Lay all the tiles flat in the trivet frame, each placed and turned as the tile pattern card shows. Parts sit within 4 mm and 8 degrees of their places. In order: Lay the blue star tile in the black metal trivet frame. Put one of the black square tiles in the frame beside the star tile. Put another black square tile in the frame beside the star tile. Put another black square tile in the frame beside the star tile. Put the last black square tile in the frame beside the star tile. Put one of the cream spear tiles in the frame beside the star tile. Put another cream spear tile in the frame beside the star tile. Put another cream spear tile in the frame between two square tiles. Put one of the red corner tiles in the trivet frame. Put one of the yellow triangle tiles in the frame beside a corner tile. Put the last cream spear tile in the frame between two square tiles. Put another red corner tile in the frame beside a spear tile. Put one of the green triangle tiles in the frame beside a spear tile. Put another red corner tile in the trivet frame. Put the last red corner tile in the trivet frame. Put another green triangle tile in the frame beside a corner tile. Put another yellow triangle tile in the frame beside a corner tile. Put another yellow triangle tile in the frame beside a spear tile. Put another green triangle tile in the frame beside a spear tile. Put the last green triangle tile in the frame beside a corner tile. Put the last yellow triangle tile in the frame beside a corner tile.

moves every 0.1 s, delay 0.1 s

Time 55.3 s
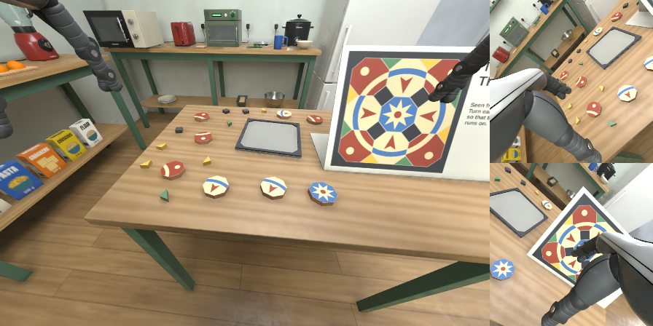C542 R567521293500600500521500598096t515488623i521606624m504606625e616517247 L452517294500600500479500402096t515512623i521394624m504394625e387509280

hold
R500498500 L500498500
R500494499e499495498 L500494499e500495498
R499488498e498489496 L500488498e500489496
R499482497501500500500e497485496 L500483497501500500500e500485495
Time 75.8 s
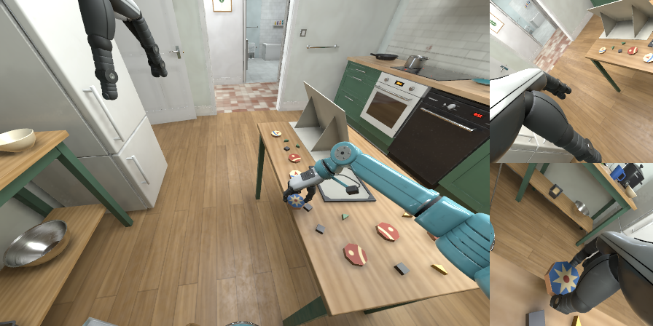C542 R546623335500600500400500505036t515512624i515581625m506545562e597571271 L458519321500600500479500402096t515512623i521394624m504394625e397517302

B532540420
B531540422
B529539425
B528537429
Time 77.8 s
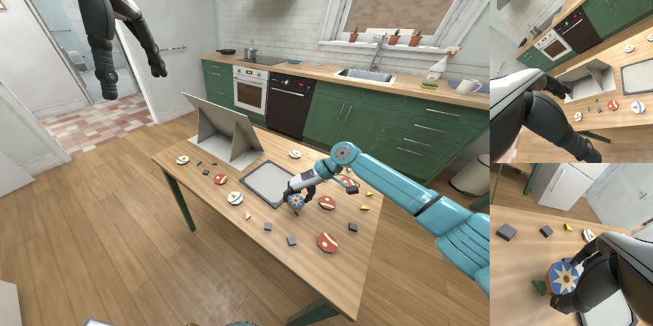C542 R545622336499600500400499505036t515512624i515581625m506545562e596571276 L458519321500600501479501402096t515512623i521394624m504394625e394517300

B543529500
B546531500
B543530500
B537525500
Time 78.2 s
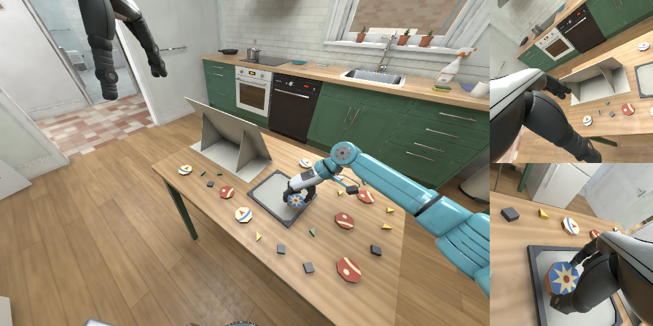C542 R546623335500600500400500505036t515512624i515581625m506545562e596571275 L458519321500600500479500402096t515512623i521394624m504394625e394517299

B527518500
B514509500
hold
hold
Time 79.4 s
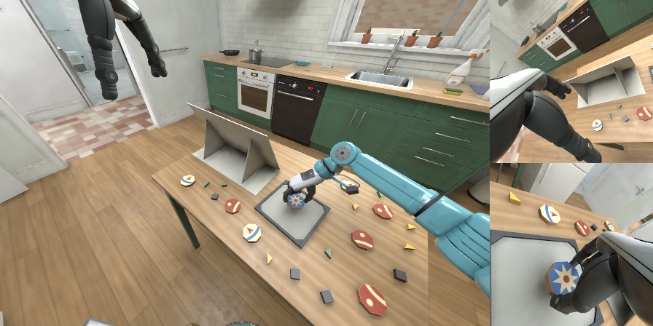C542 R546623335500600500400500505036t515512624i515581625m506545562e597571272 L458519321500600500479500402096t515512623i521394624m504394625e396517296

R498506499500499500500
R499506499
R499505498
R499505498
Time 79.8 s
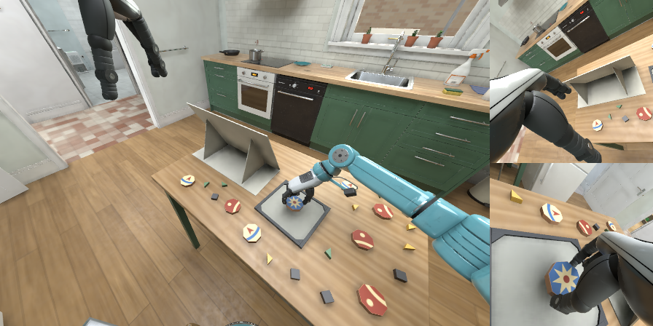C542 R545625335500600500400500505036t515512624i515581625m506545562e597572272 L458519321500600500479500402096t515512623i521394624m504394625e396517296

R499506499
R499506500500499500500
R499505500
R500505500
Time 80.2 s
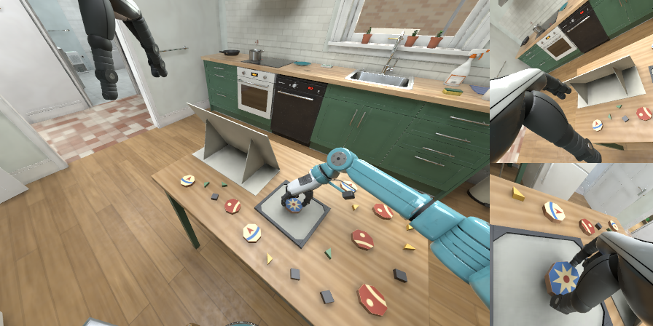C542 R544628334500600500400500504036t515512624i515581625m506545562e596574272 L458519321500600500479500402096t515512623i521394624m504394625e396517296

R500505500
R500506500
Rt499511499
R500502500
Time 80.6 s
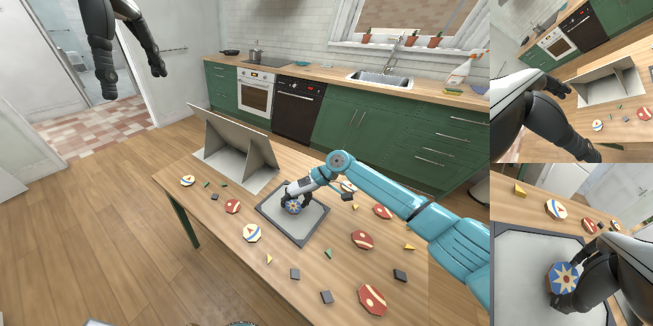C542 R545630334500600500400500504036t515512624i515581625m506545562e595574272 L458519321500600500479500402096t515512623i521394624m504394625e396517296

hold
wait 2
Rt501505500i501494500
R500499499t501500500i500499500
Rt500499500i500501500
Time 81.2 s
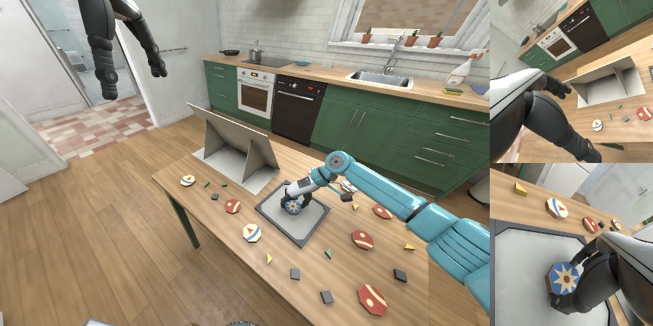C542 R544630334500600500400500504037t514511624i515581626m506545562e595575272 L458519321500600500479500402096t515512623i521394624m504394625e396517296

R500499500t500499500i500502500
R500497500t500498500i500502500
R499493500t500497500i500503500
R500486500t500496500i500504500m500499504
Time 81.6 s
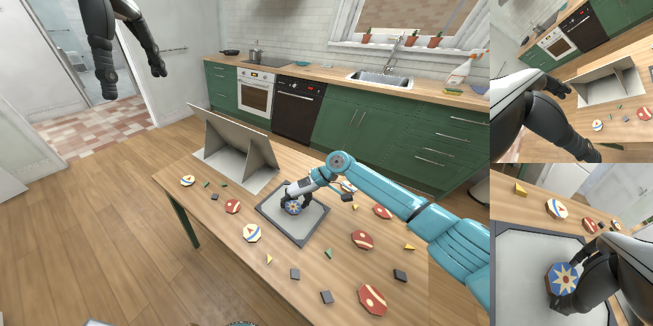C542 R544629334500600500400500504040t515509624i515583626m506545562e596574272 L458519321500600500479500402096t515512623i521394624m504394625e396517296

R501481499t501504500i500497500m500499512
R502482489t501510500i500490500
R503486477500499500500t500512500i500489500
R505491462500497500500t500511500i500489500
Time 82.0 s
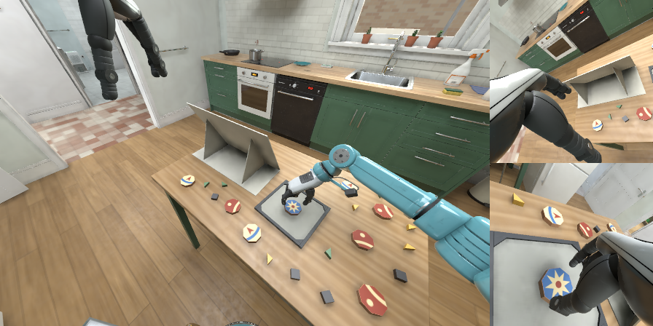C542 R545622331500600500400500503032t515514624i515579626m506543573e601572269 L458519321500600500479500402096t515512623i521394624m504394625e396517296

R506493451500496500500i500494500e533498470
R507496443499496500500t500502500e534497466
R507498440499496500500t500498500i500498500e532497463
R506502438499496500500t500503499i500494499m500500499e529497461
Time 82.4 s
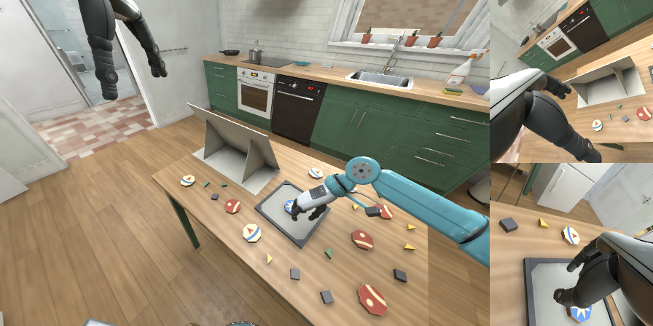C542 R547620310500600501400500498021t515522624i515571626m506544574e615571255 L458519321500600500479500402096t515512623i521394624m504394625e396517297

R506504438499495501500t500502500i500499500m500500501
R507506440499495501500m500500501
R507508444499496500500
R506509455499497500500
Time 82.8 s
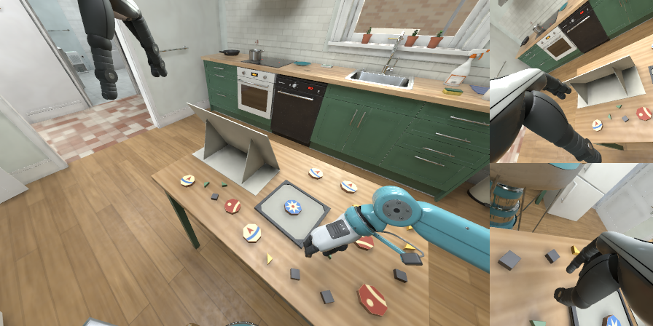C542 R549621284500600501400500492019t515523624i515570626m506544575e624569237 L458519321500600500479500402096t515512623i521394624m504394625e396517297

R504508468
R503507482499498500500m500500499
R501506491
R500504496
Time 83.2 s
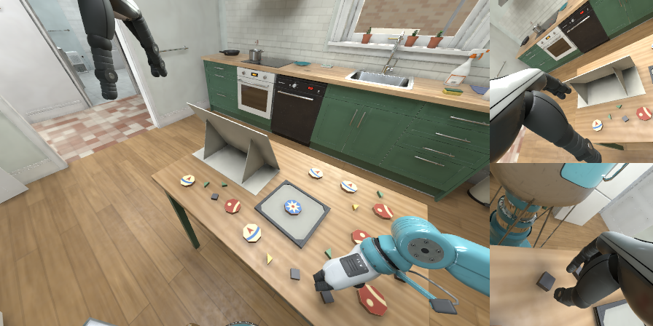C542 R551624272500600500401500489019t515523624i515570626m506544574e626568231 L458519321500600500479500402096t515512623i521394624m504394625e396517297

hold
hold
hold
R501511497
R502520493500499500500
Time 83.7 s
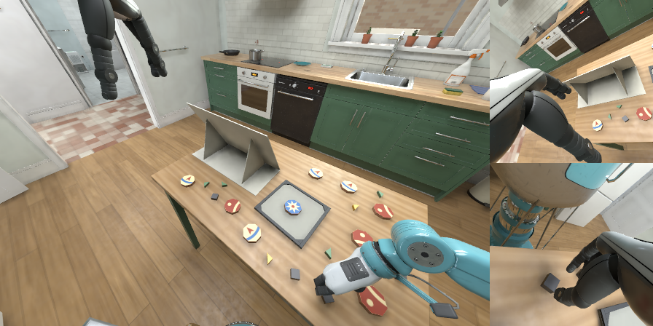C542 R551625271500600500401500489019t515523624i515570626m506544574e626568230 L458519321500600500479500402096t515512623i521394624m504394625e396516296

R502518494
R501510498t500503500i500496500
R500505500t500505500i500494500
R500503500t500505500i500494500
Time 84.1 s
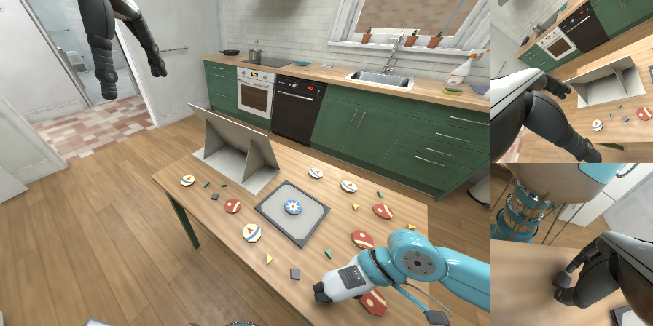C542 R551632269500600500401500488017t515524624i516568626m506544574e626570229 L458519321500600500479500402096t515512623i521394624m504394625e396517296

Rt500505500i500494500
Rt500505500i500493500
Rt500502499i500496499
Rt500506498i501493497m500500499
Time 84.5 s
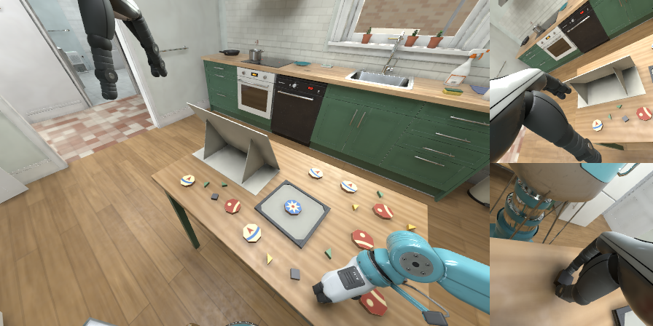C542 R551632269500600500401500488010t515528625i515563627m506543574e626570229 L458519321500600500479500402096t515512623i521394624m504394625e396517297

Rt501510497i502490496m500500497
Rt501512497
R500497500i501490497m500500497
R500493501m500500497
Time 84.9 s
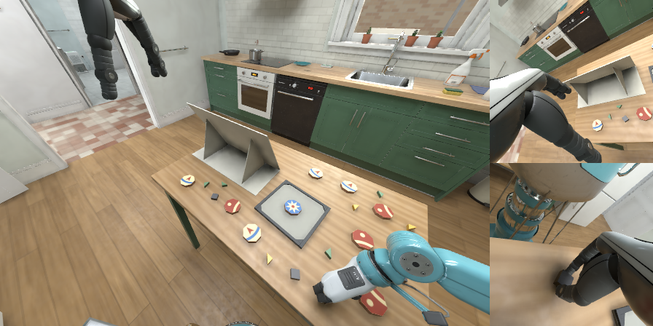C542 R551632269500600500401500488010t515528624i516562625m506544571e626570229 L458519321500600500479500402096t515512623i521394624m504394625e396517297

R500486501m500500497
R499481502
R498480512500501500500m500500497
R496482526500502500500
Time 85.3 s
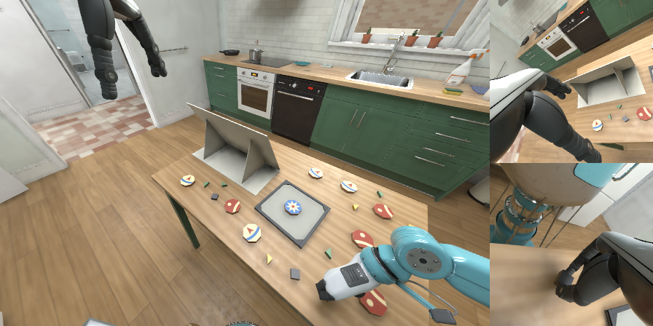C542 R551626270500600500401500488010t515528624i515562625m506544568e626568230 L458519321500600500479500402096t515512623i521394624m504394625e396517297

R494487543500504500500e489504530
R491490555500505500500m500500497e483506539
R490494562500505500500e478508543
R491498565500506500500e474508543
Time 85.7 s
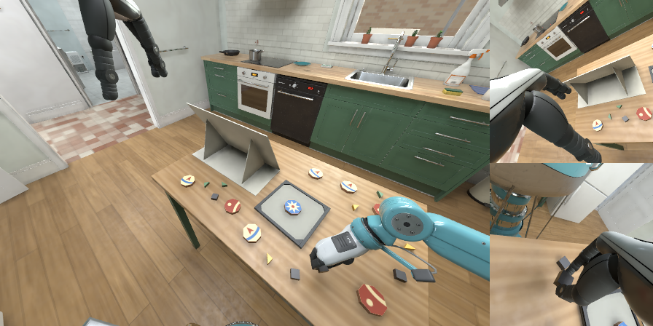C542 R548621290500600500400500494010t515528624i515562625m507544565e620571246 L458520322500600500479500402096t515512623i521394624m504394625e396517297

R491503564501506500500m500501498e472507540
R491506559501505500500e470505537
R493508547501504500500
R495509534501503500500
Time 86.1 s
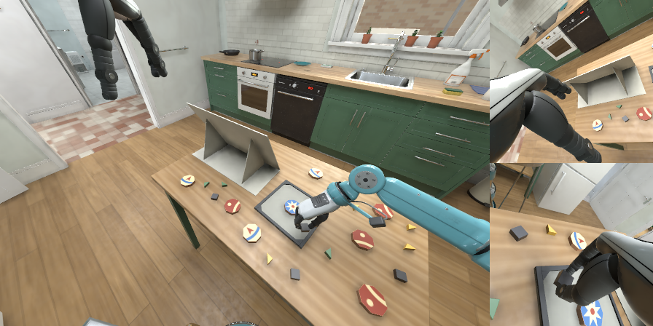C542 R545622316499600499400499501010t515528624i515562625m507545562e608573262 L458519321500600500479500402096t515512623i521394624m504394625e396516296

R497510521
R499508511501501499500
R500505504501501499500
hold
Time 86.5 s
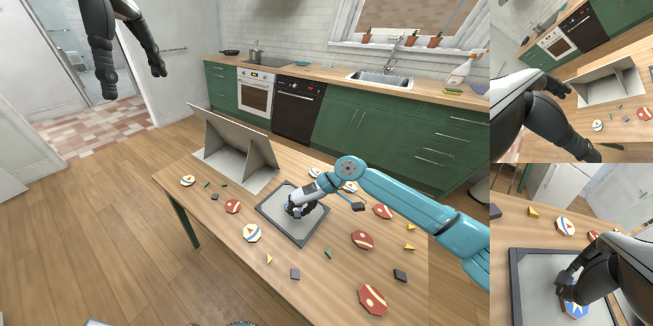C542 R544625324500600499400500504010t515528624i515562625m507545562e604574265 L458519321500600500479500402096t515512623i521394624m504394625e396517296

hold
hold
hold
hold
R500502499
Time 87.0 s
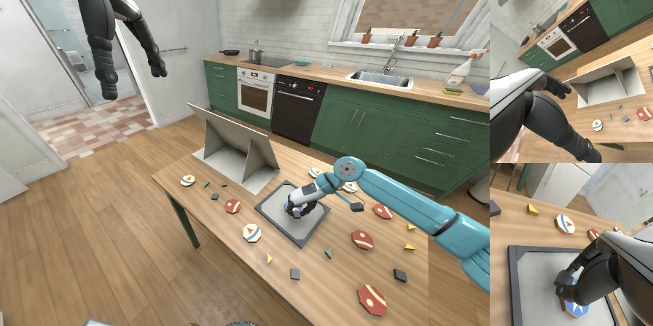C542 R544626324500600500400500504010t515528624i515562625m507545562e604574265 L458519321500600500479500402096t515512623i521394624m504394625e396517296

R500505498
R500506498500499500500
R500505500
R499504501
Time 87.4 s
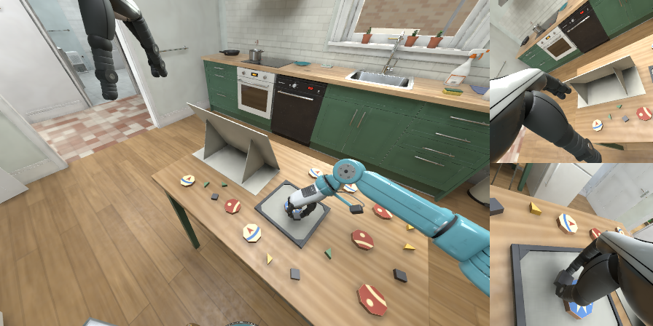C542 R544628323500600500400500503010t515528624i515562625m507545562e604575265 L458519321500600500479500402096t515512623i521394624m504394625e396517297

R499505501
R500505501
R500505501
R500504500
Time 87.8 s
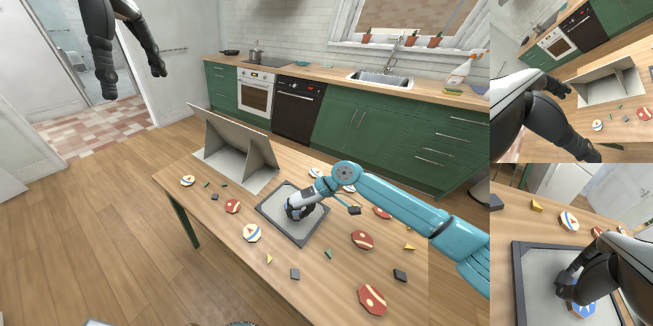C542 R544630324500600500400500503010t515528624i515562625m507545562e603576265 L458519321500600500479500402096t515512623i521394624m504394625e396517297

hold
hold
R500499500t501510498i502491498
Rt500505499i500496499
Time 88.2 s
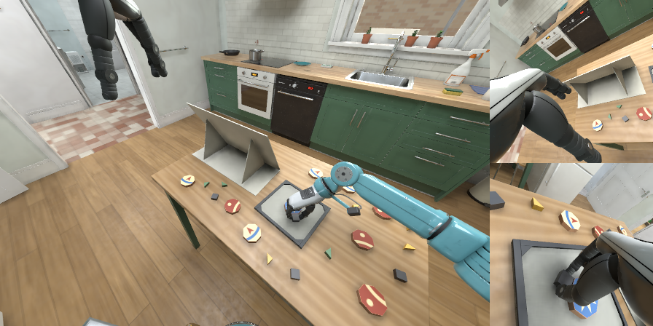C542 R544630324500600500400500503010t515528624i515562625m507545562e603576265 L458519321500600500479500402096t515512623i521394624m504394625e396517297

Rt500499500i500500499
R500499500i500501500
R500497500t500498500i500501500
R500493500t500498500i500502500
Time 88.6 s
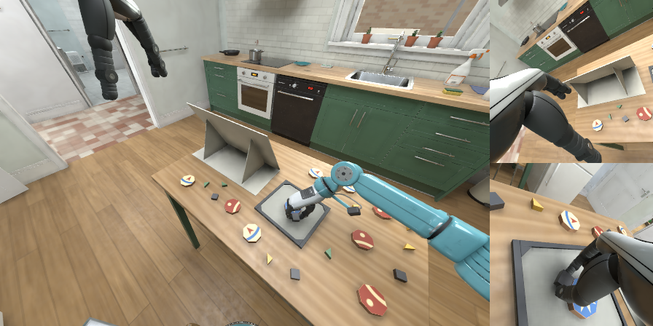C542 R544630324500600500400500503013t515527624i515564626m507545562e603576265 L458519321500600500479500402096t515512623i521394624m504394625e396517296

R500486500t500496500i500503500
R499481498t500498500m500500501
R497482488500501500500t500498500i500505500m500499505
R494486474500503500500m500499508
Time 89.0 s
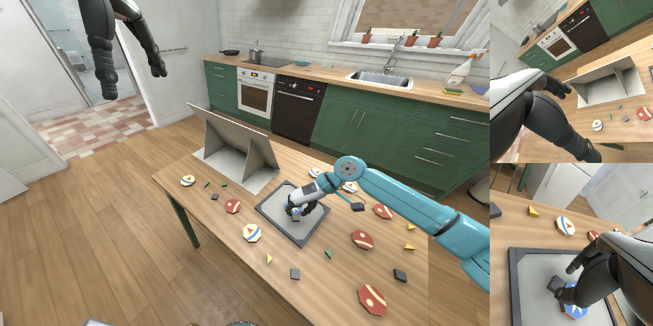C542 R543623322500600500400500504017t515524624i515568625m507544564e605574264 L458519321500600500479500402096t515512623i521394624m504394625e396517296

R490492458500506500500m500498508e523497477
R487496447500507501500m500500506
R486501441499508501500m500499503
R487506442499507501500m500500502
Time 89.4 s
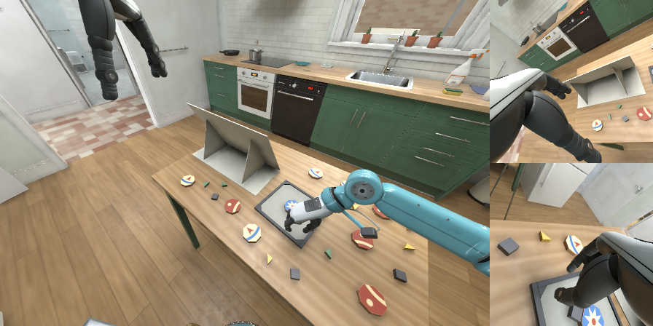C542 R538621301500600501401500514019t515523624i515571625m507543572e615574253 L458519322500600500479500402096t515512623i521394624m504394625e396517297

R489508453499506500500
R492507466500504500500m500501501
R495507479500503500500
R498506489
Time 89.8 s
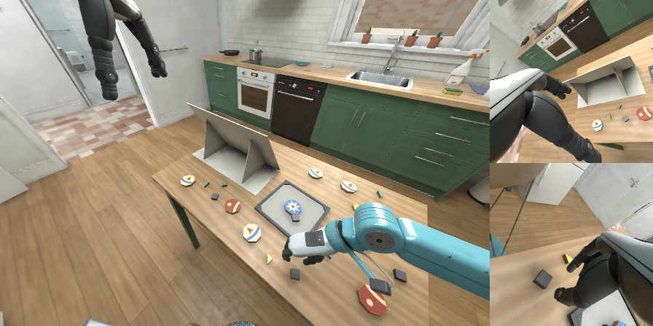C542 R534624286500600501402500521019t515523624i515571625m507543574e618576244 L458519322500600500479500402096t515512623i521394624m504394625e396517297

R499504496
hold
hold
hold
R500510496
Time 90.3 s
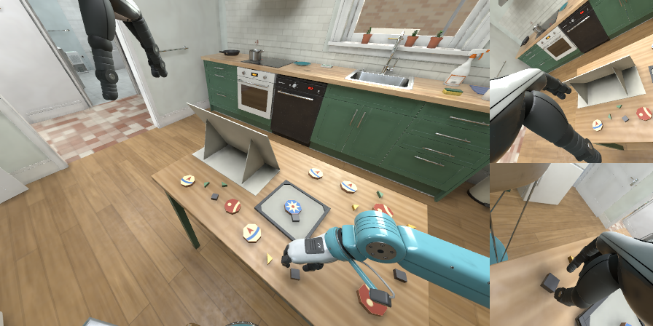C542 R534625284500600500402500521019t515523624i515571625m507543574e618576244 L458519321500600500479500402096t515512623i521394624m504394625e396517297

R500519493
R500518495
R500511498t500503500i500497500
R500505500t500505500i500495500
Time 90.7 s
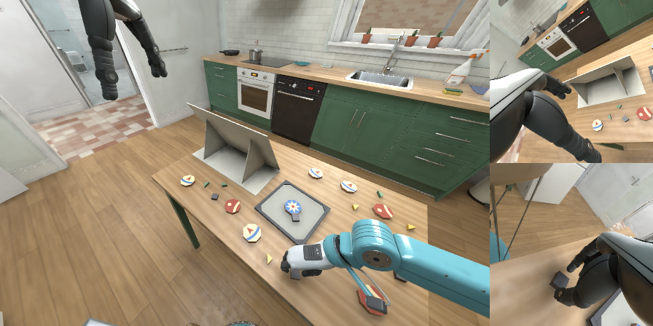C542 R534631283500600500402500521019t515523624i515571625m507544574e618578242 L458519321500600500479500402096t515512623i521394624m504394625e396517297

R500503500i500495500
Rt500504500i500495500
Rt500504500i500495500
Rt500504500i500495500
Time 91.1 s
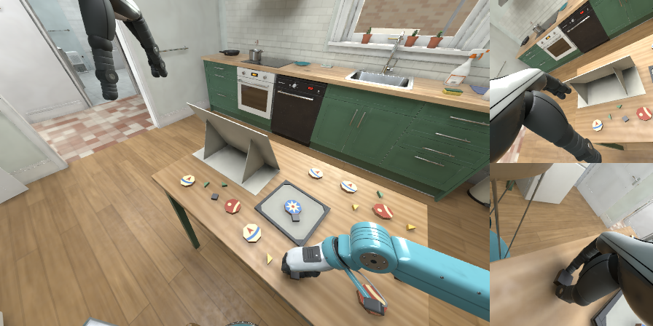C542 R534633283500600500402500521011t515528625i515565626m507544574e618579241 L458519321500600500479500402096t515512623i521394624m504394625e396517297

Rt500502499i500497499
Rt501506498i501493498m500500498
Rt501510497i502490497m500500497
Rm500500497
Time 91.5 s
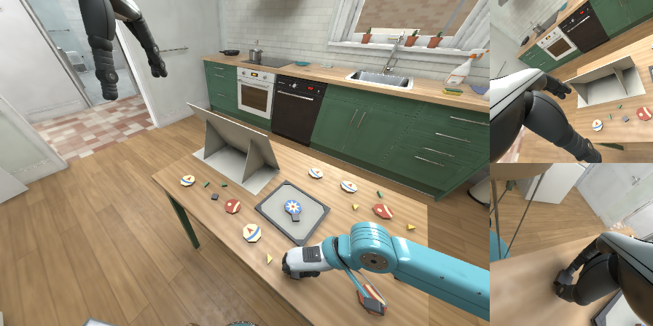C542 R534633283500600500402500521010t515529624i515563625m507544572e618579241 L458519321500600500479500402096t515512623i521394624m504394625e396517297

Rt501511497i501490497m500500497
R500497500m500500497
R500493500m500500497
R500487500
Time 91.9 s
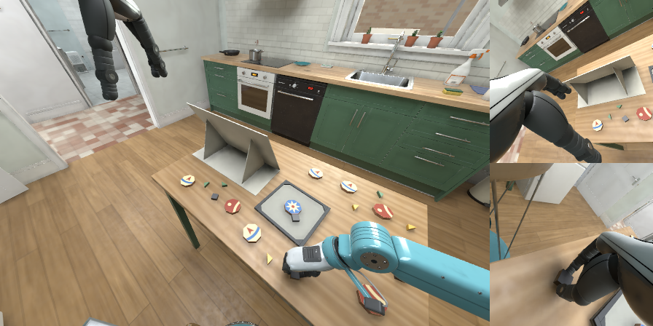C542 R534631283500600501402500521009t515530624i515563625m507544568e618578241 L458519321500600500479500402096t515512623i521394624m504394625e396517297

R500482501499501500500m500500497
R504481509499507500500
R508483520500515500500m500500497
R513487531500524500500
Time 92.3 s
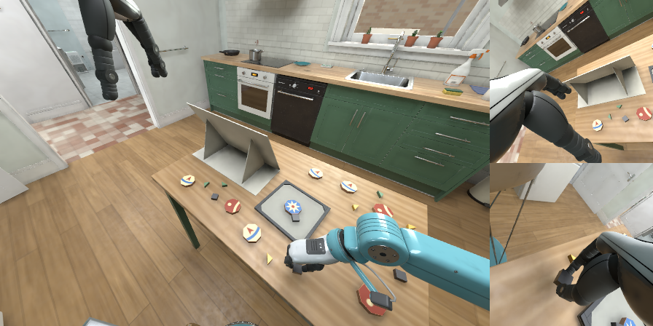C542 R536624287500600500405500532009t515530624i515563625m507544565e619576242 L458519321500600500479500402096t515512623i521394624m504394625e396517297

R517489541500532500500m500501498
R519492547500537500500
R520495550501539500500e494503509
R520499551501539500500
